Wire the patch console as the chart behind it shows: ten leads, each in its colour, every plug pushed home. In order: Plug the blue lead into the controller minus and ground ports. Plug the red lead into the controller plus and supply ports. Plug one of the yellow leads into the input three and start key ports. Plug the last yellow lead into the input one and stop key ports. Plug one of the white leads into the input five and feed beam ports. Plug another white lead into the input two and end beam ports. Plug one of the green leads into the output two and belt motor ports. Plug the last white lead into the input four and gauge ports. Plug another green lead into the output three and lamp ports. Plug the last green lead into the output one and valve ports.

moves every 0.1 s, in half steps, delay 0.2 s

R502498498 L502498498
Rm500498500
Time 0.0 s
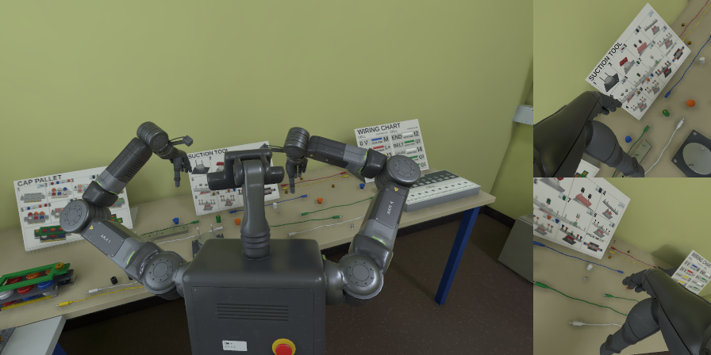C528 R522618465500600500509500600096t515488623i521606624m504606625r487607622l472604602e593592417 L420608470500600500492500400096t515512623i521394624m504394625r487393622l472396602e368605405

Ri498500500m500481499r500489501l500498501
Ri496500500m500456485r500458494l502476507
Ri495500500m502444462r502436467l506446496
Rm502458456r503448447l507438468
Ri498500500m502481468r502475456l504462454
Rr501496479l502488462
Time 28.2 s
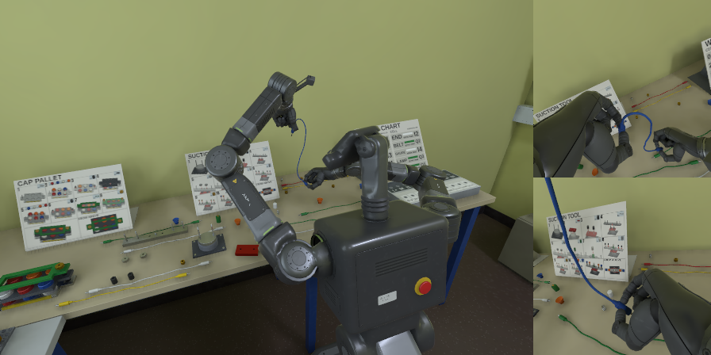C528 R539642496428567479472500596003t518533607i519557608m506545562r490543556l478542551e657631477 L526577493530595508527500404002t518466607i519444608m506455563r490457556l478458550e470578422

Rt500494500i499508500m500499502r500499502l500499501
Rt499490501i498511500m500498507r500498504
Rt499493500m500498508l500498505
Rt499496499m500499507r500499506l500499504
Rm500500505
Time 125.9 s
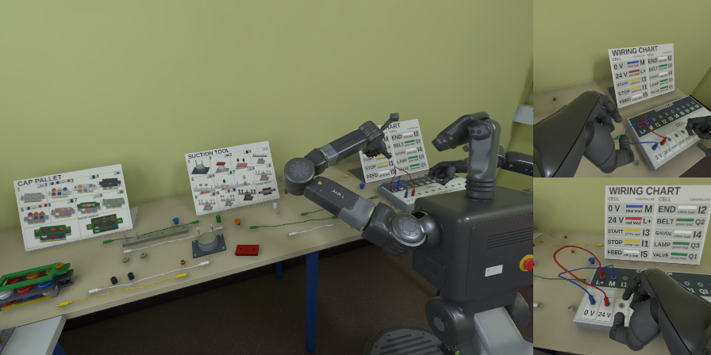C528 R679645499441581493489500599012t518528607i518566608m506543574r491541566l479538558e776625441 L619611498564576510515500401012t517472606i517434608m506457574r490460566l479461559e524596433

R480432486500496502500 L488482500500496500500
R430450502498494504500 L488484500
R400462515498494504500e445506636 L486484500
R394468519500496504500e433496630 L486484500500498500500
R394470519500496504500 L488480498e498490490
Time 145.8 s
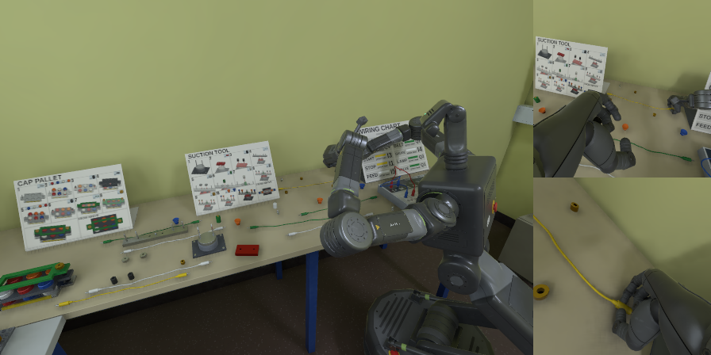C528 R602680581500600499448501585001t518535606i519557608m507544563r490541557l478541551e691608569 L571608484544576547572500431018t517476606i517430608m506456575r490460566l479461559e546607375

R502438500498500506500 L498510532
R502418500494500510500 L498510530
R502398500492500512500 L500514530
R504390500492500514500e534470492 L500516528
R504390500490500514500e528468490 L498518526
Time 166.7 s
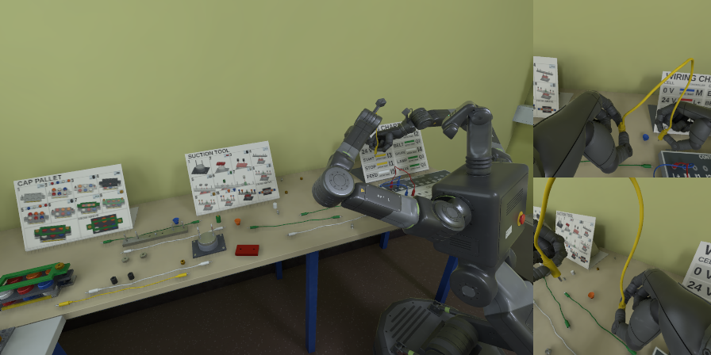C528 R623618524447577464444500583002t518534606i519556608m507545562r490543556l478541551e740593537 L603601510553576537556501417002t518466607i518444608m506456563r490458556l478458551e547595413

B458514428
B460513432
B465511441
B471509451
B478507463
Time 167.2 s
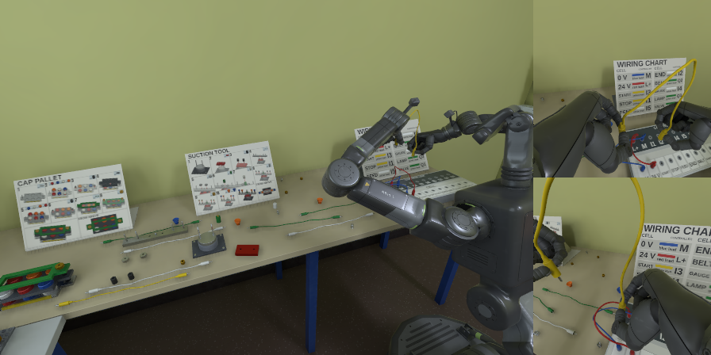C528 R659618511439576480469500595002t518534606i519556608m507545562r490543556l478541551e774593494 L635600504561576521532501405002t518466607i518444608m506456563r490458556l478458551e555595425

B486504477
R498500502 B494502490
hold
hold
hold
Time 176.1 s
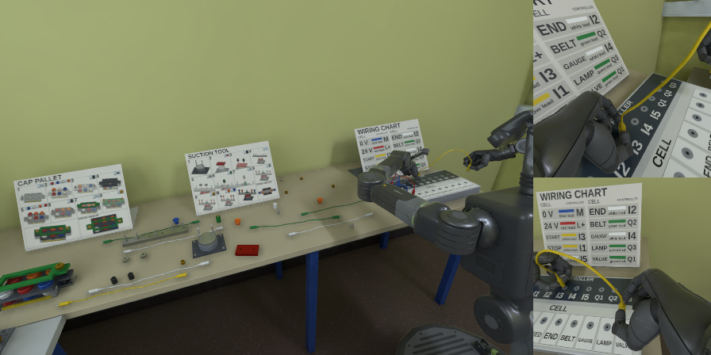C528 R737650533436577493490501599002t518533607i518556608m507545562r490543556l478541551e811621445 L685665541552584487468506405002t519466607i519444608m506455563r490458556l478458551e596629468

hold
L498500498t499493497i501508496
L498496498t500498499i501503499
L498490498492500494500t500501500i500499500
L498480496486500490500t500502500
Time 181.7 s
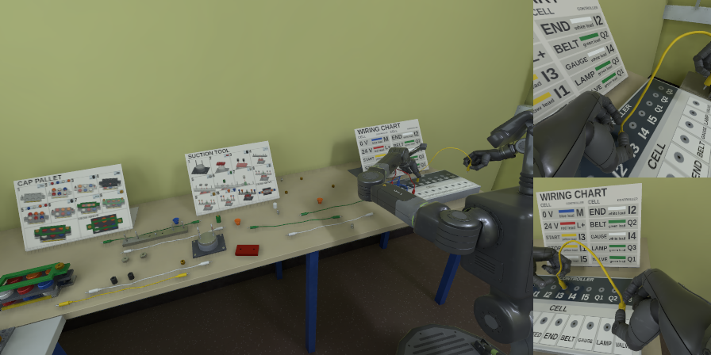C528 R737650533436577493490501599002t518533607i518556608m507545562r490543556l478541551e812621445 L686660540557580482469501405004t518467605i518440606m506456573r490459565l478461559e596629468

L498500498t500498500i500503500
L498500498500502502500t500495500i501505500
L498500498i501505500
Li501505500
L498502498i500505500
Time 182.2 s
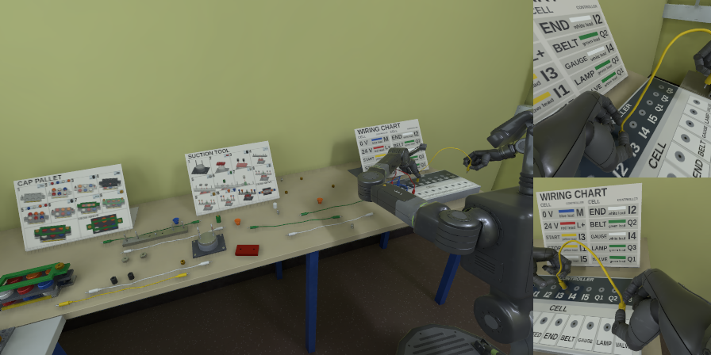C528 R737650533436577493490501599002t518533607i518556608m507545562r490543556l478541551e811621445 L685661540556581481468500405002t518466606i518440608m506457574r490460566l478460559e597629468

L498506498t500499500i500505500
L498510498t500499500i500505500
L498510498t500500499i500503500
L500512496t500497498i501504498m500500499r500500499
L500514496t501493496i502508495m500500497r500500497l501500498
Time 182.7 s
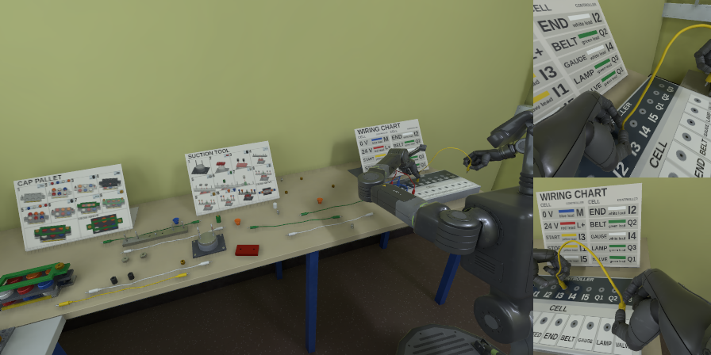C528 R737650533436577493490501599002t518533607i518556608m507545562r490543556l478541551e811621445 L685662541556581482468500405000t518464607i519446609m506457574r490460566l478460559e597630468

L500518496t501489494i502510493e502504500
L498522496m500500497r500500497l501500497
L500524496m500500497r500500497
L500524496t499490496m500500497r500500497l500500498
Li499510495m500500497r500500497l500500498
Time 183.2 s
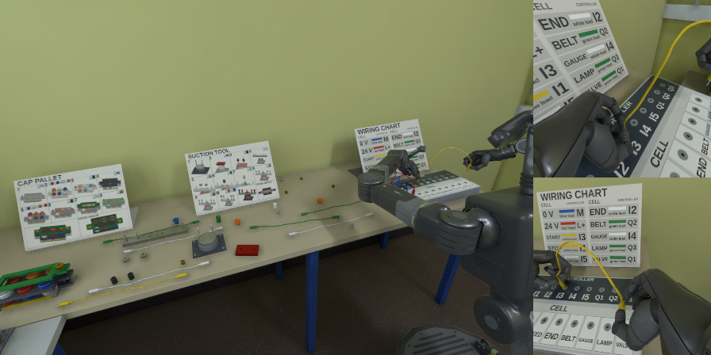C528 R737650533436577493490500599002t518533607i518556608m507545562r490543556l478541551e811621445 L685663541557580482468501405000t520464605i522446607m506457571r490460563l479460557e597630468

hold
Lm500500497r500500497l500499498
L500524496
Lm500500498l500500498
R496496498 L500522496t499494498i500506497m500500501r500500501l501501500
R494496498 L500520496t498502502i498497500m500500506r500500503l501502503
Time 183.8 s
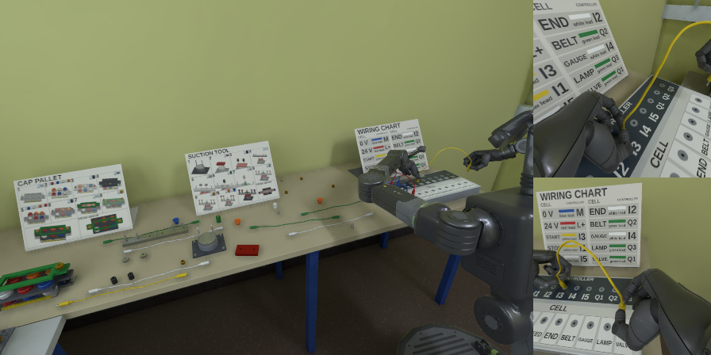C528 R737650533436577493490501599002t518533607i518556608m507545562r490543556l478541551e811621445 L685663541557580482468502405000t519464605i521446607m507457566r491460558l479459553e597630468

R492496498 L500516496t498507503i498490501r500501504l500501506
R490498498 L498510496t498508503i498488501m500500506r499498505
R490498496 L498504496t497510504i497487502m500500504r499499504
R490496494 L498498496t496510503i499495500r500499503l500500502
R490494492 L498494494t496508503i499500500r500500502
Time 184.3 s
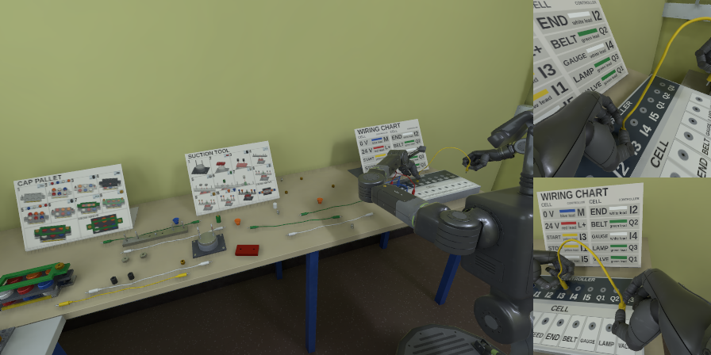C528 R735651533436577493490501599002t518533607i518556608m507545562r490543556l478541551e811621446 L685664541556581482468501405005t520466604i518436608m507457572r490460563l479461558e597630468

R490494492 L496484496t499500500i500502500
R490496494 L492482500t501497499
R490498496 L486482502
R490500496 L480478504
R490500494 L476474504
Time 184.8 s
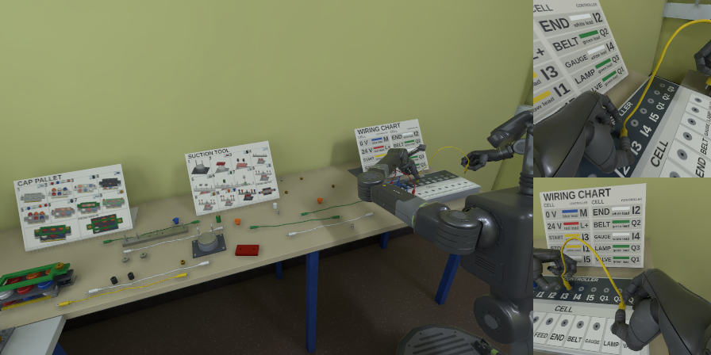C528 R733650532436577493490500599002t518533607i518556608m507545562r490543556l478541551e811621446 L684661541556581482468500405012t517473607i517434608m507457574r490459566l478461560e596629468

R490498494 L472460506
R486498494 L468446506
R474496490 L472434506e498466500
R458496484502500498500 L478428504e502462500
R438496478 L488422500e508460502
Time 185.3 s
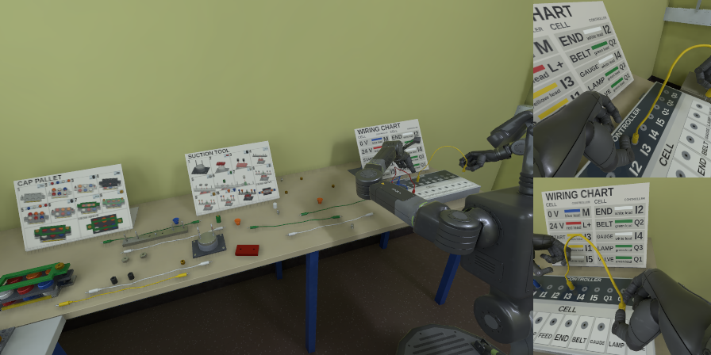C528 R730650531436577493490501599002t518533607i518556608m507545562r490543556l478541551e811621447 L678652543556581482468500405011t517472606i517434608m507457574r490459566l478461560e594626467

R422496473502498496500 L494420496e510460502
R414496469e476478540 L492420488500498500500e502458498
R414494471502500496500e472474544 L482424480500494498500e486462488
R414494469504500496500e466474548 L466438464500490498500
R416496469502500496500 L454458448500486498500
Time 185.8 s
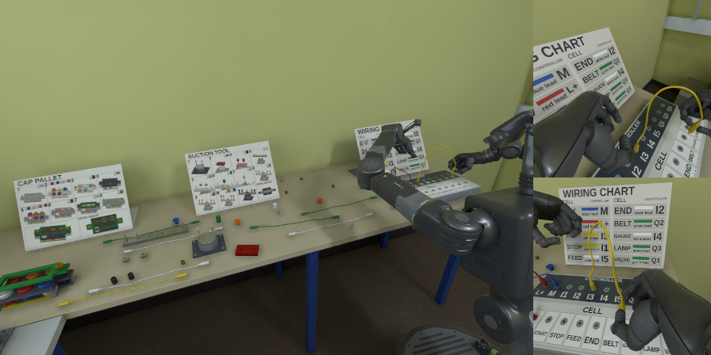C528 R712650525438578493489500599002t518533607i518556608m507545562r490543556l478541551e807618453 L675632542556581482469500405011t517472606i517434608m507457574r490459566l478461560e595615467

R416496471502500496500 L448478440500484498500
R416494471502500496500 L446488438500484496500
R416496471 L444494438498484496500
R416498469502500498500e436476556 L444494436498484496500e434494440
R418502471502500496500 L444494436498484498500
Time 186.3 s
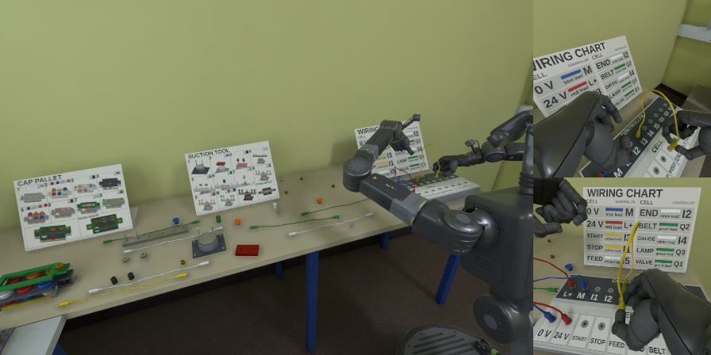C528 R690649518441581495489498599002t518533607i518556608m507545562r490543556l478541551e797612467 L662624529560579490483501402011t517472606i517434608m507457574r490459566l478461560e578610457

R426506473504500496500 L444496436500484498500
R450518482502500498500 L446496436500484498500
R476528490 L446494436498484498500
R494534496 L446494436498484498500
R500534496 L450496438498484498500
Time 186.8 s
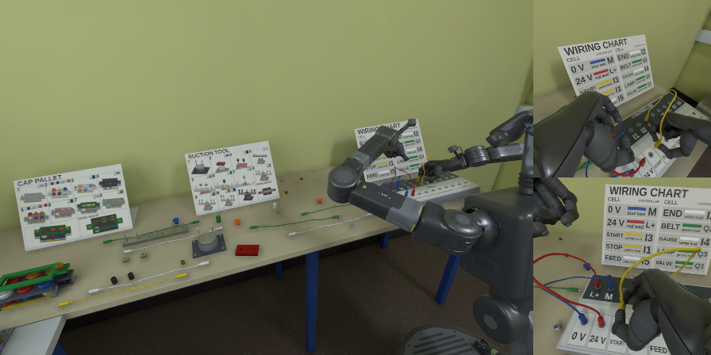C528 R672652513443582496489497599002t518533607i519556608m507545562r490543556l478541551e782608480 L647623514563577500498501400011t517472606i517434608m507457574r490459566l478461560e561610440

R500528498 L456496446500486498500e468500434
R500520498 L466496458500490498500
R502512498 L482496476
L496498492498498500500
hold
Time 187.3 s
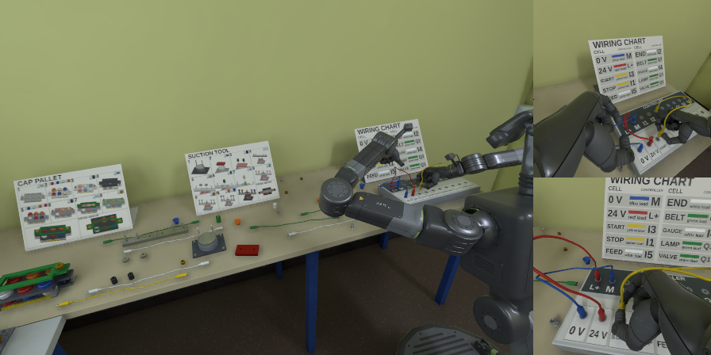C528 R672660512443582496488497599002t518533607i519556608m507545562r490543556l478541551e780613482 L635622501565576508511501401011t517472606i517434608m507457574r490459566l478461560e551610423

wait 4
R502498500
hold
hold
hold
R502502496500500498500t500505497i502492495
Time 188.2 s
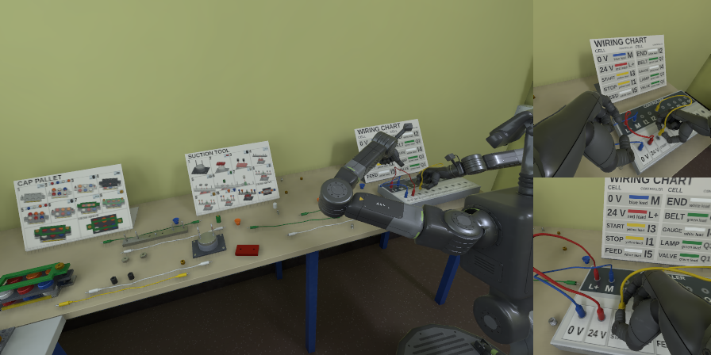C528 R672660513443582496489497599002t518533607i519556608m507545562r490543556l478541551e781613482 L635622501565576507511500401011t517472606i517434608m507457574r490459566l478461560e551610422

R504506494t500506497e496492500
R502508496500500498500e494498502
R500506498e498502502
R502506498 L500498498
R502504498
R502504498
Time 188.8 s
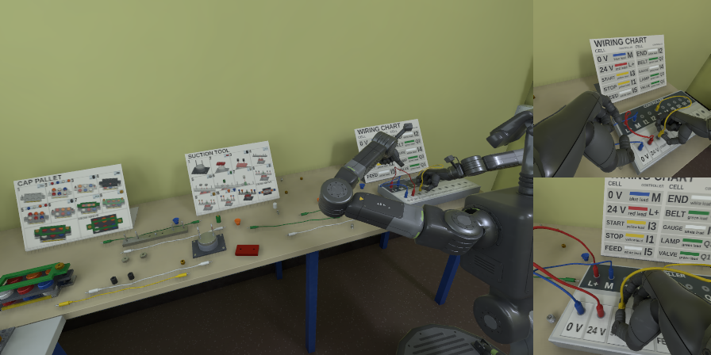C528 R672662512444583496489497599002t518533607i520556608m507545562r490543556l478541551e780613482 L635622501565576507511500401011t517472606i517434608m507457574r490459566l478461560e551610422

R500504498
hold
hold
hold
Rt500508496i501490493
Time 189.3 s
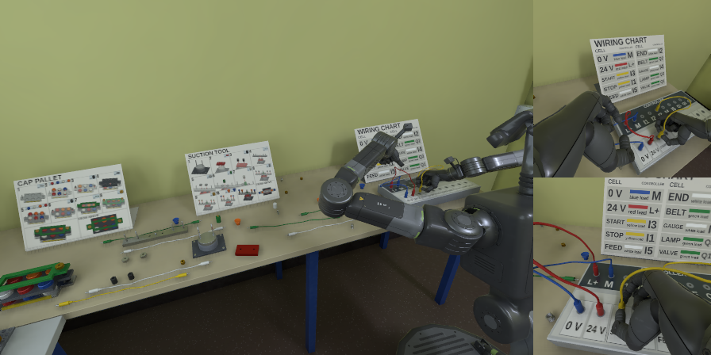C528 R672663512444583496489497599002t518533607i520556608m507545562r490543556l478541551e780613482 L635622501565576507511500401011t517472606i517434608m507457574r490459566l478461560e551610422

R502500500t500509496i501489493
R502502498
R502504498
R500504500
R500506500
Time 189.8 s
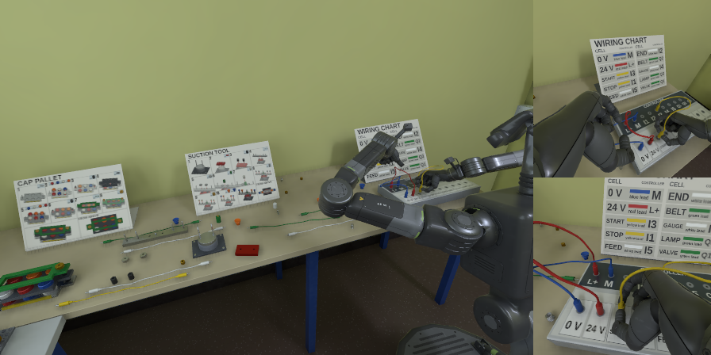C528 R672664512444583496489497599001t518534607i523555608m507545562r490543556l478541551e780614482 L635622500565576507511500401011t517472606i517434608m507457574r490459566l478461560e551610422

R500506500
R500506500
R500506500
R500508500t502509496
hold
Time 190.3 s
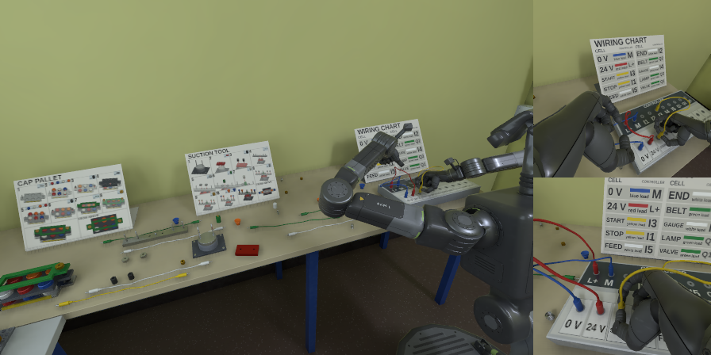C528 R672665512444583496489497599001t517534606i523555608m507545562r490543556l478541551e780614482 L635622500565576507511500401011t517472606i517434608m507457574r490459566l478461560e551610422

hold
hold
R500500500t501505498i498494496
R500498500t499500500i500499500
R500490500496502504500t500499500i501501500
